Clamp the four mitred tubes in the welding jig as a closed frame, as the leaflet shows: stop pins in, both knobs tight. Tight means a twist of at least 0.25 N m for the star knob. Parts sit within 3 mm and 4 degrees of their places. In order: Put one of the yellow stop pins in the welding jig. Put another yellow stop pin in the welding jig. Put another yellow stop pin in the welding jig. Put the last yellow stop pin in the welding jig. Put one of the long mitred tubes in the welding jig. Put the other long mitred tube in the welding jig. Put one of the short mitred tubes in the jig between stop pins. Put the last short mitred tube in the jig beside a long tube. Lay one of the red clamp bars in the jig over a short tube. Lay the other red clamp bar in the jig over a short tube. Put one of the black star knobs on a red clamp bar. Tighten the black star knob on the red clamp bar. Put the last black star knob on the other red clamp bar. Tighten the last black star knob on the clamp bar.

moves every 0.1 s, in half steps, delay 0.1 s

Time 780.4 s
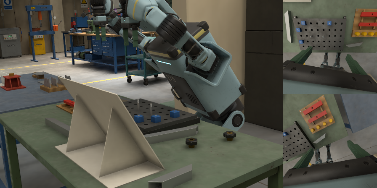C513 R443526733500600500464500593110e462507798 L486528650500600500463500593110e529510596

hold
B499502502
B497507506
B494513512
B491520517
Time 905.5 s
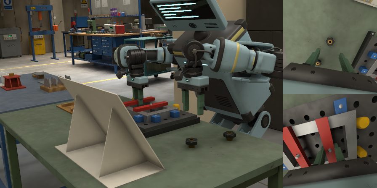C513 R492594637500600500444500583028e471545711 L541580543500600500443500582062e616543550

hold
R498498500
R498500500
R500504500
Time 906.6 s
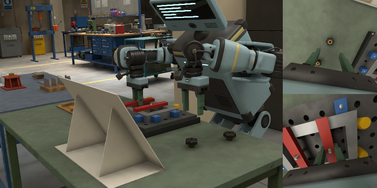C513 R492595637500600500444500583028e471546711 L541580543500600500443500582062e616543550

R500500500
hold
hold
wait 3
R500480502 L500506500500492500500
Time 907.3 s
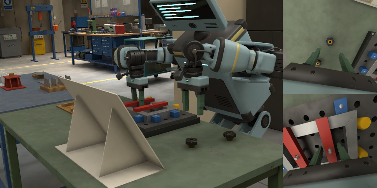C513 R492595637500600500444500583046e471546711 L541580543500600500443500582062e616543550

R501456504 L498514498500484500500
R495434507e501460508 L497520496500476500500
R488426512 L499522496500470500500
R469440530 L497524496500468500500
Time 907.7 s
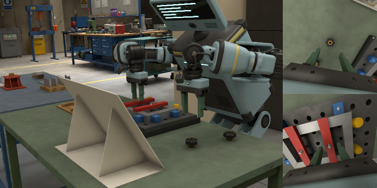C513 R492587638500600500444500583046e471542712 L541583543500600500435500576062e616543550

R454466545 L496526499500468500503
R444484557500500500500 L496528499500468498500
R438494560 L498528498500468500500
R438500562 L498526498500468500496
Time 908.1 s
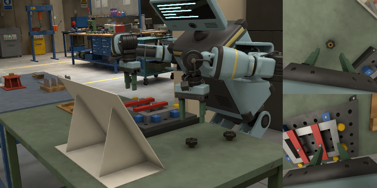C513 R483578647500600500444500583046e469538721 L540588542500600500418501558065e616546550

R440502562e492502567 L497526496500468500500
R440502562 L495526497500468500500
R442500562 L498526498500468500500
R442502560 L500532498500470500500
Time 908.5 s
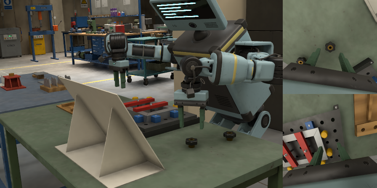C513 R469578660500600500444500583046e467539736 L539594542500600500407500536061e615548550

R444502557 L497536496500474500500
R449500552 L498548498
R459500544 L500556500500496500500e502512500
R469500532 L500548500
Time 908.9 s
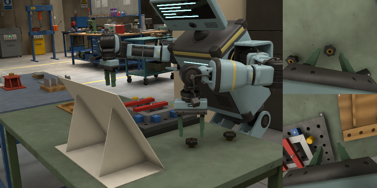C513 R457578673500600500444500583046e467541747 L539602541501600500402501519061e615551550

R481500520 L500528498
R490498510 L500514500
R495500505 L500506500
hold
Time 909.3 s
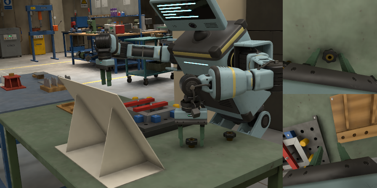C513 R453578678500600500443500582046e468542751 L539610541501600500402501518061e615553550

hold
L500500502500500500460
L500500502500500500460
L500500500500500500460
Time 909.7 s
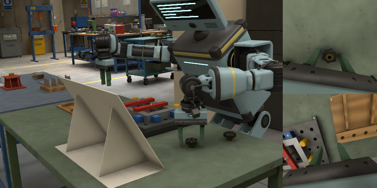C513 R452578678500600500444500583046e468542751 L539610541501600500402501519054e615553550

L500500500500500500460
L500500500500500500490
L500500500500500500490
L500500500500500500490
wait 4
L500476498
L498450498
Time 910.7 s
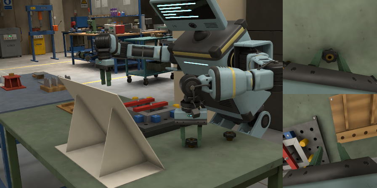C513 R452578678500600500444500583046e468542751 L539610541501600500402501519044e615553550

L497424496
L499408496
L502400498
L500406502e492460501
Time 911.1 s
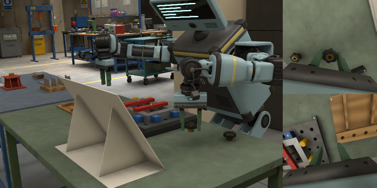C513 R452578678500600500444500583046e468542751 L539592541500600500402500519044e615548550

Re501494504 L490418522500496500500
L476436547500492500500
L466464569500488500500
L463490582502484500500
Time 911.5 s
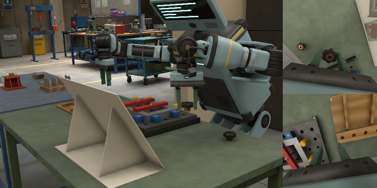C513 R452578678500600500444500583046e468541751 L535576547500600500401500515044e611540551

L458500589502484500500
L456502592500484500500
L456500590500484500500e448488516
Re500498502 L458500589500484500500
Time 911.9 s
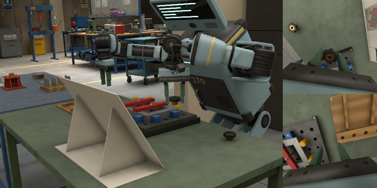C513 R452578678500600500444500583046e468541751 L526576567500600500400500502044e601539553

L459498587500484500500
L458496589500484502500
L458502589502484500500
L457496587502484502500
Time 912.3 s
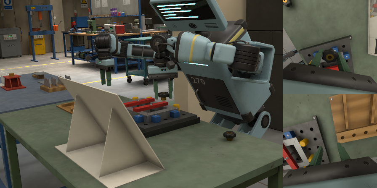C513 R452578678500600500444500583046e468541751 L518576584500600500400500491044e589536557

L457498585500484502500
L455502588500484500500
L454502588500484500500
L454500588500484500500
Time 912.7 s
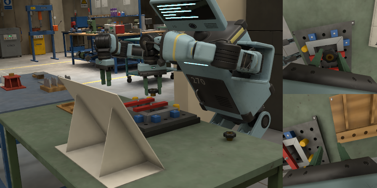C513 R452578678500600500444500583046e468541751 L507576605501600500403501478044e574534565

L456500590500484502500
L458502589500484502500e444488559
L459502587500484500500
L461502583500484500500
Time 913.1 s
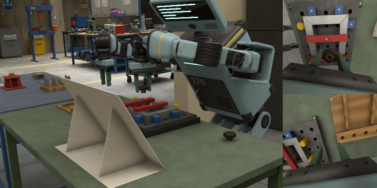C513 R452578678500600500444500583046e468541751 L497576624500600500406500466044e561533577

L471518562500490502500
L483536540500494502500
L493540516
L497532505
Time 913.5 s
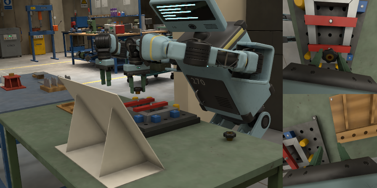C513 R452578678500600500444500583046e468541751 L492581636500600500409500459044e552534588

L500518500
L500508498
hold
hold
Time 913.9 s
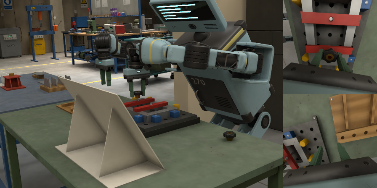C513 R452578678500600500444500583046e468541751 L492585636500600500409500459044e551536588

hold
L503502504
L503504506
L501506504
L500508502
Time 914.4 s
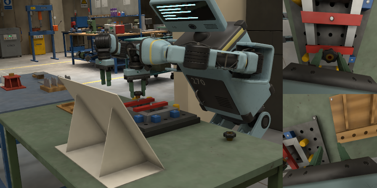C513 R452578678500600500444500583046e468541751 L492585637500600500409500459044e551537588

L500508500
L502508500
L502506500502498500500
L500504500
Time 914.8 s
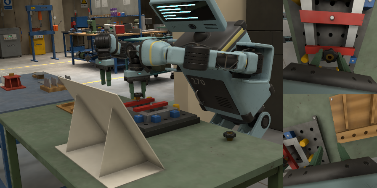C513 R452578678500600500444500583046e468541751 L492587637500600500409500459044e551538588

Le498494502
L502502500
hold
hold
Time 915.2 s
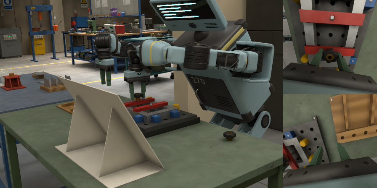C513 R452578678500600500444500583046e468541751 L492587637500600501409500458044e552537587

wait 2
L502504500
L500506500500504498500
L500506502500524500500
L500506502500548500500
L500506502500568500500
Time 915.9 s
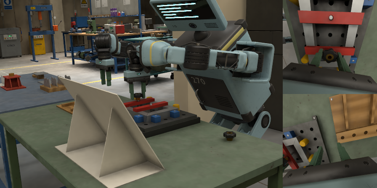C513 R452578678500600500444500583046e468541751 L492587637500600501408500461044e551537588

L502506502500580500500
L502506502500586500500e498504500
L502506502500588500500
L502506502500588500500
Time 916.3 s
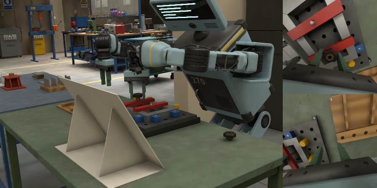C513 R452578678500600500444500583046e468541751 L492587637500600501402500520044e551539588

L502504502500588500500
L502504502500588500500e502506498
L502504502500588502500
L502504500500588502500
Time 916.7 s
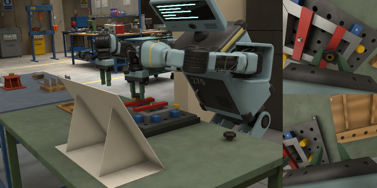C513 R452578678500600500444500583046e468541751 L492587637500600501428500569044e551540588

L502504500500588500500
L504504499500588500500e502502498
L504504497500588500500
L504504497500588500500
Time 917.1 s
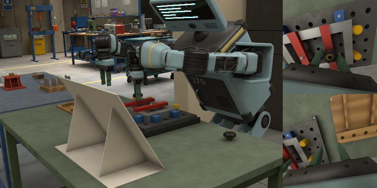C513 R452578678500600500444500583046e468541751 L492587637500600500492500600044e551541588

L504504499500588500500
L504506499500588500500
L504506499502588500500e503504495
L504506497502588500500
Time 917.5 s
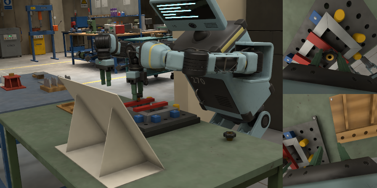C513 R452578678500600500444500583046e468541751 L492588637500600500547500588044e550543588

L504506497500586500500
L502506498500586500500
L502506498500586500500
L502506498500588500500e502500498
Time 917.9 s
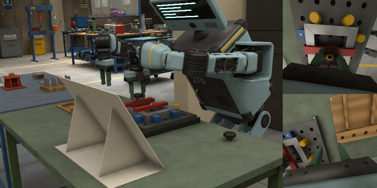C513 R452578678500600500444500583046e468541751 L492588637500600500594500535044e550543588

L502506498500588500500
L502506498500588500500
L502506498500588500500
L502506498500586500500
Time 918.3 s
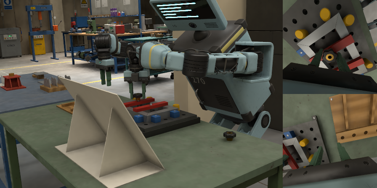C513 R452578678500600500444500583046e468541751 L492588637500600500596500471044e550544588

L500506498500588500500
L500506498500588500500e502502498
L500504498500588500500
L500504498500586500500
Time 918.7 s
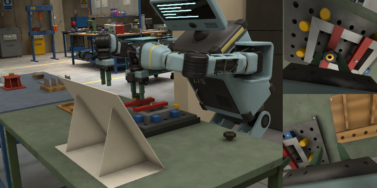C513 R452578678500600500444500583046e468541751 L492588637500600500559500419044e550545588

L500504498502584502500
L500504498502572500500
L500504498500554500500e502498498
L500504500502530500500
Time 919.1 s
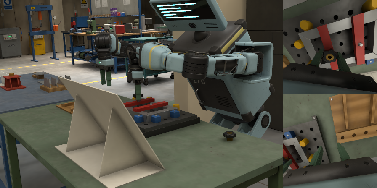C513 R452578678500600500444500583046e468541751 L492588637500600500504500400044e550546588

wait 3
L500500500
L500496500
hold
hold
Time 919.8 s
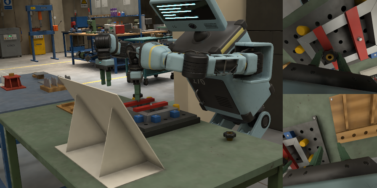C513 R452578678500600500444500583046e468541751 L492588637500600500491500400044e550545588

L500494500
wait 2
L500498500500502500516
L500500500500496500500
L502502500502472500500
L502504500502444500500
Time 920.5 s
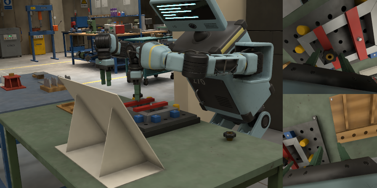C513 R452578678500600500444500583046e468541751 L492587637500600500494500400060e550545588

L500502500500418500500
L500502500500402500500e500494500
L500502500500396500500
L500500500500394500500
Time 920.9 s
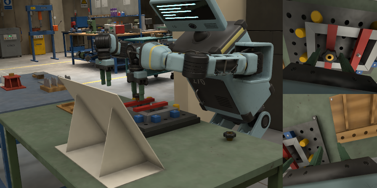C513 R452578678500600500444500583046e468541751 L492588637500600500554501416060e550545587

L500500500500392498500e502494500
L500500500500394498500
L500500500500396500500
L502500500500394500500e502496498
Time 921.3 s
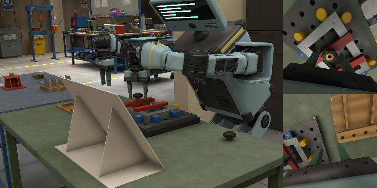C513 R452578678500600500444500583046e468541751 L492588637500600500598500481060e550544588

L502500498500394500500
L500500500500394500500
L498500500502396500500e500494500
L498500500502394500500
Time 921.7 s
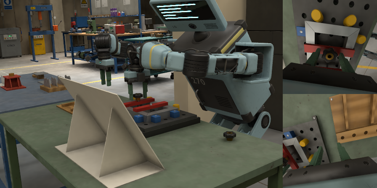C513 R452578678500600500444500583046e468541751 L492588637500600500583500556060e551544587

L500500500500394498500
L500500500500394498500e500492502
L500500500500394500500
L500500500500396500500
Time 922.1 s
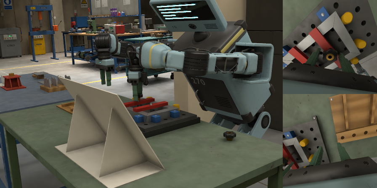C513 R452578678500600500444500583046e468541751 L492588637500600500528500596060e551542587

L502502500500396500500e500492500
L500500500500394500500
L500498500500394500500
L500498500502394500500e502490500
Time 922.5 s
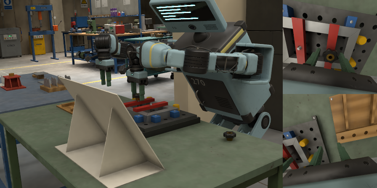C513 R452578678500600500444500583046e468542751 L492588637500600500442500582060e551541587

L500500500502396500500
L500502500500394500500
L500502500500394498500e498492502
L500498502500398500500
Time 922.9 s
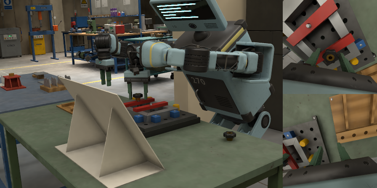C513 R452578678500600500444500583046e468541751 L492588637500600500401500516060e551539587

L500498500500416500500
L500500500500436500500
L500500500500466500500
L500500500500488500500
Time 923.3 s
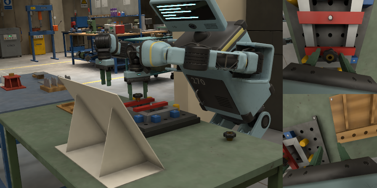C513 R452578678500600500444500583046e468541751 L492588637500600500407500463060e551538587

hold
L500500500500500500460
L500500500500502500460
L500500500500502500460
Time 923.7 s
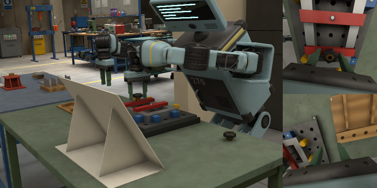C513 R452578678500600500444500583046e468541751 L492588637500600500409500458051e551538587

L502500500500500500460
L502500500500504500490
L500500500500528500490e500498500
L502500500500558500490
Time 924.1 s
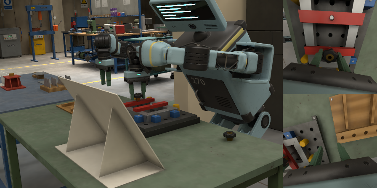C513 R452578678500600500444500583046e468541751 L492588637500600500407500462044e551538587

L502500500500582500500
L502500500500598500500e498506500
L502500500500606500500
L502500502500608500500
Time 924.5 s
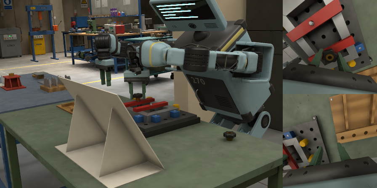C513 R452578678500600500444500583046e468541751 L492588637500600500403500524044e551539587

L502500502500606500500e498506500
L502500502500606500500
L504500499500606500500
L504500499500608500500e502506498
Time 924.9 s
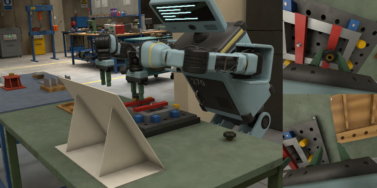C513 R452578678500600500444500583046e468542751 L492588637500600500449500586044e551540588

L504500499500608500500
L504500499500606502500
L504500499500608500500e502502498
L504500499500608500500
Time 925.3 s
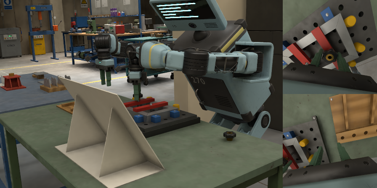C513 R452578678500600500444500583046e468541751 L492588637500600500526500597044e551542588

L504500499500606500500
L504500499500606500500
L504500497500606500500e500504498
L504500497500606500500
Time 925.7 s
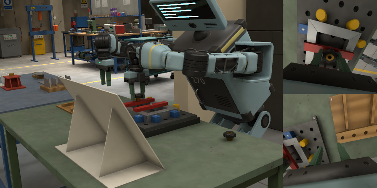C513 R452578678500600500444500583046e468541751 L492588637500600500587500549044e550543588

L504500497500606500500
L504502497500606500500e502502498
L502500498500606500500
L502500498500606500500
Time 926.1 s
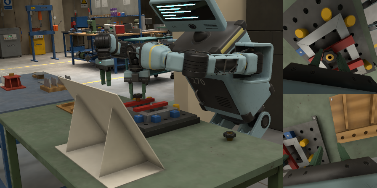C513 R452578678500600500444500583046e468541751 L492588637500600500596500472044e550544588

L502500498500606500500e502502498
L502500498500606500500
L500500498500606500500
L500500498500602502500e502502498
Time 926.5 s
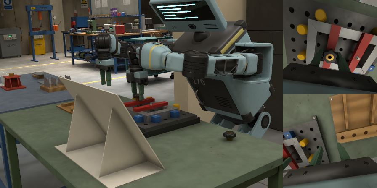C513 R452578678500600500444500583046e468541751 L492588637500600500556500417044e550545588

L500500498500586502500
L500500500500564500500
L500500500500536500500
hold
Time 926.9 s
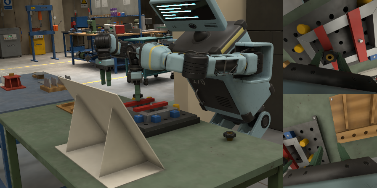C513 R452578678500600500444500583046e468541751 L492588637500600500492500400044e550545588

hold
L500500500502500500516
hold
hold
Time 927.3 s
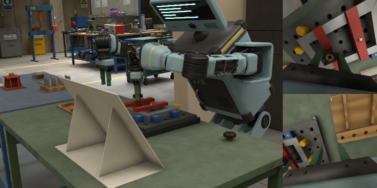C513 R452578678500600500444500583046e468541751 L492588637500600500490500401046e550546588

hold
L500500500500494500500
L500500500500470500500
L500502500500444500500
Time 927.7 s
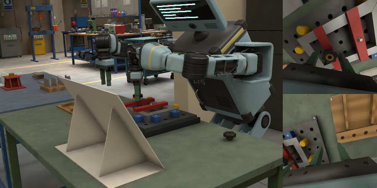C513 R452578678500600500444500583046e468541751 L492588637500600501492501400060e550546588

L500502498500418500500e502494498
L500500498500402500500
L500498500500396500500
L502498500500394498500e502494500
